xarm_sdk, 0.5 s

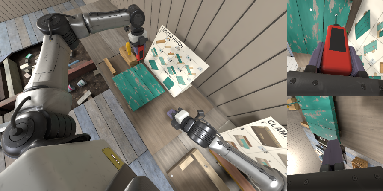R 379 -1 205, 19 68 -71, -19 -68 -71, 0. L 560 383 258, -5 -13 -99, 96 -28 -1, 42. Base. Head 41 68. Camera 204 38 706, 29 25 -93, 66 -75 0
right.set_servo_cartesian([378.9, -0.8, 204.5, -134.9, -0.1, -15.6])
right.set_gripper_position(0)
left.set_servo_cartesian([560.2, 383.5, 257.8, -179.5, 8.0, 73.9])
left.set_gripper_position(378)
base.move(0.0, 0.0, 0.0)
head.move(41.2, 67.8)

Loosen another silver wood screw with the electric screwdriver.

right.set_servo_cartesian([377.4, -1.6, 204.8, -135.0, 0.0, -15.6])
left.set_servo_cartesian([558.5, 383.6, 275.6, -180.2, 8.1, 74.4])
left.set_gripper_position(276)
